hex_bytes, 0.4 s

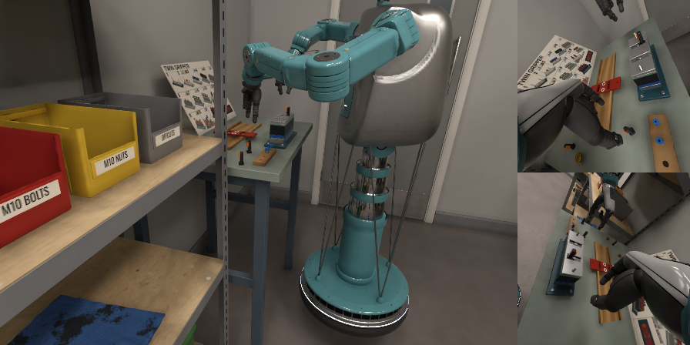R 114 189 1383, 0 100 -1, -75 0 -66, 15, tips 15 26 124, 15 68 125, 6 43 74. L -18 234 1077, 0 100 -2, 29 -2 -96, 47, tips 15 -5 124, 15 -90 125, 6 -44 75. Base. Camera 1210, 1 37 93, 100 -3 0

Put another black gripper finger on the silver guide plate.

800800800800800800D8B8008008008008008008008008007C484698982A80181EC137FF74F8018038C77FD800800800800800800
